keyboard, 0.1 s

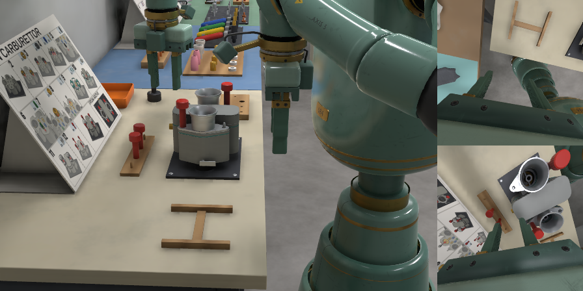R -112 359 1144, 1 100 1, 94 0 -35, 38. L 90 335 802, 0 100 0, 6 0 100, 72. Base. Camera 529, 0 40 92, 100 1 0

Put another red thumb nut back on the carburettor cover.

R> a8 f3 s3 q10
